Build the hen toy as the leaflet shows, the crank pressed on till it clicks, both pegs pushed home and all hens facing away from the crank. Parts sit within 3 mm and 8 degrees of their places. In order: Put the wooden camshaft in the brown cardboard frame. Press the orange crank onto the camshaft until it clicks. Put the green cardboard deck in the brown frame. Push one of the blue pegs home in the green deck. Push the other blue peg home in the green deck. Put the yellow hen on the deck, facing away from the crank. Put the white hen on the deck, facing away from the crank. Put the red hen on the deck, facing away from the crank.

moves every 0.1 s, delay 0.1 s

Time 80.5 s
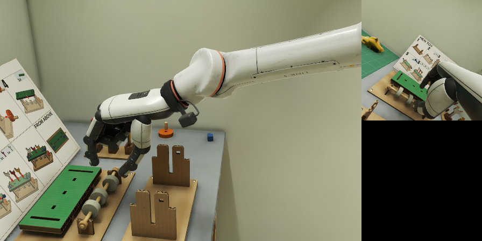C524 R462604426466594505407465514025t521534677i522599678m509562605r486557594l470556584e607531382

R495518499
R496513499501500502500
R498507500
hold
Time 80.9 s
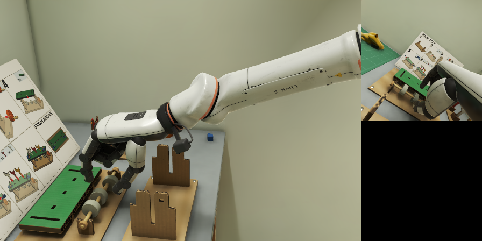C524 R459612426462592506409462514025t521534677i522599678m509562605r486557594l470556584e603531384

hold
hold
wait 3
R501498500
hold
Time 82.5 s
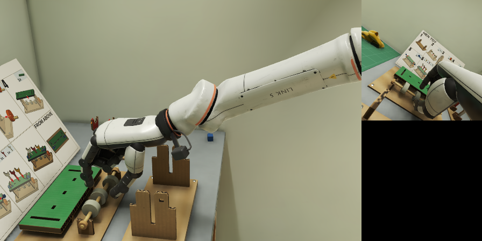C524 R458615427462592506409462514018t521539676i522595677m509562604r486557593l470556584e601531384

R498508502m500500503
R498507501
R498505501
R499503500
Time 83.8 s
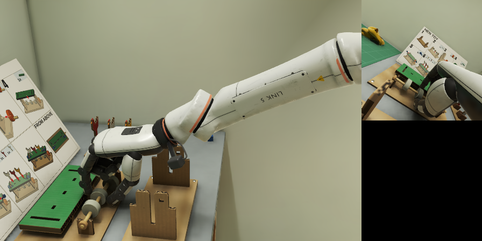C524 R456621427462592505409462515017t521540676i521594678m509562606r486557594l470556585e597532386

Rt500499500
Rt501503499i501496499m500500499
Rt501511497i502489497m500500496r500501496l501500497
Rt502519495i503483495m500499495r500500496
Rt501520495i502483495m500500495r500500496l501501496
Ri502482495m500500495r500500496l501501496
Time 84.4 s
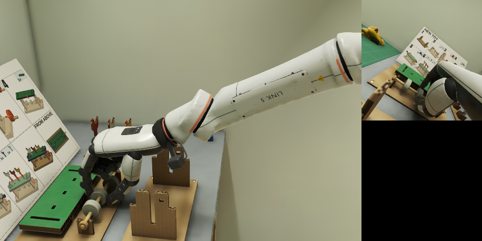C524 R456621427462592505409462515014t522541676i522592678m509562602r486558591l470556582e597532386

Rm500500495r500500496
Rt502519495m500500496r500501496l501501497
Rm500500496r500501496l500501497
Rm500500496r500501496l500501497
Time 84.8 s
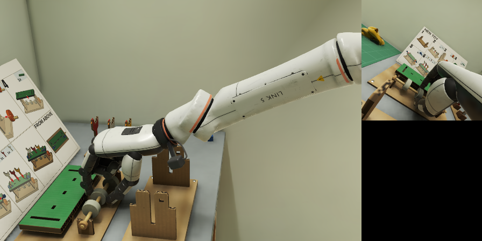C524 R456621427462592505409462515014t521542676i521592678m510562596r486557586l470557578e597532386

Rm500500496r499501496l500501497
R501498500m500501496r499501496l500501497
R501497500
R501495500m499502498r500502498l500501498
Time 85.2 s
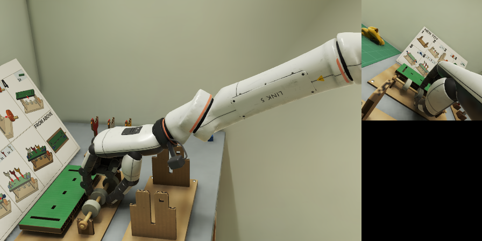C524 R456620427462592505409462515014t521542676i521592678m510562591r486559581l469559574e598532386

R501493500
R501491500
R501489500
R501488500
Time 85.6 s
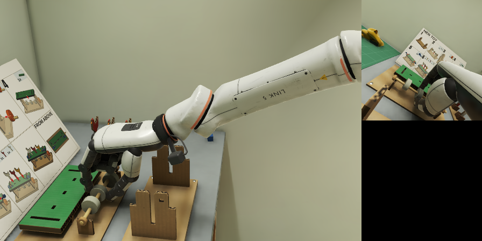C524 R456618427462592505409462515015t521542676i521592678m509564589r486560580l469560572e599531386

R501488501
R501489501
R501488501
R501487500
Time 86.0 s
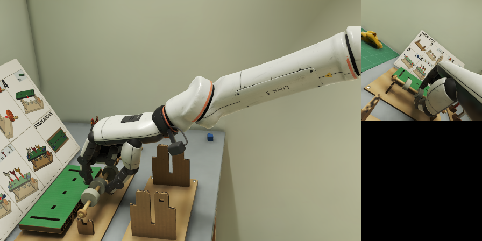C524 R457613427462592505409462515015t521542676i521592678m509564589r486560580l469560572e600531385

R501487500
R500488500
R500489500
R501492499
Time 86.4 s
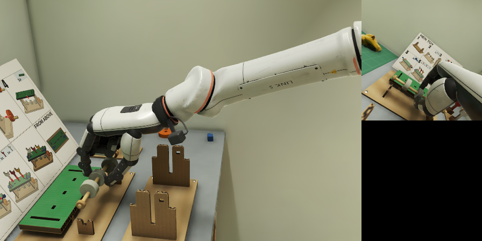C524 R457608428462592505409462515015t521542676i521592678m509564589r486560580l469560572e602531384

R501494499
R500496500
hold
hold
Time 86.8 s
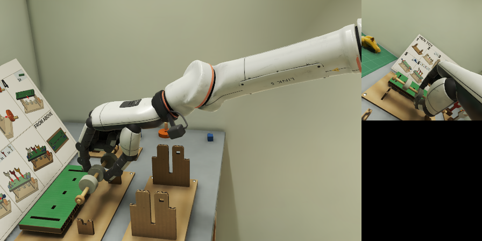C524 R456605427462592505409462515015t521542676i521592678m509564589r486560580l469560572e602531384

hold
R502496500500500499500
R503493500
R504489499500500499500
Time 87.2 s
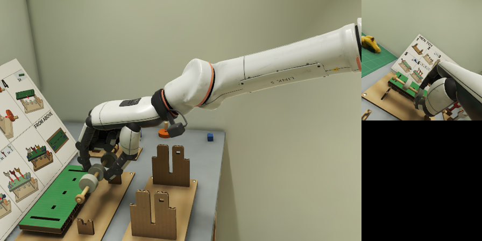C524 R457605427463593505408462515015t521542676i521592678m509564589r486560580l469560572e602531384

R506488499499500498500
R507484499499500497500
R508481499499499496500
R509479499500499495500
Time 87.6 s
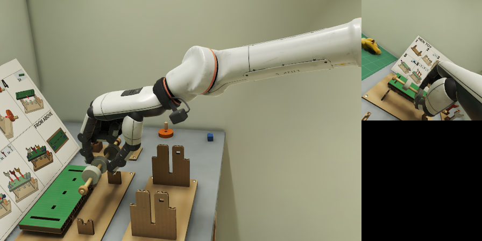C524 R459599427466594504407465515015t521542676i521592678m509564589r486560580l469560572e605531383

R510481500500500495500
R512484499499500496500
R515485498499500496500
R517487498499500496500
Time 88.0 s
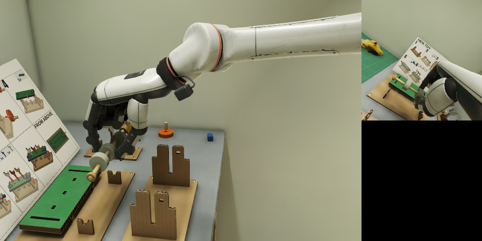C524 R464592426472596503405472515015t521542676i521592678m509564589r486560580l469560572e607531382

R518489498499500495500
R519494497499500495500
R520497497500500496500
R520499497500499496500
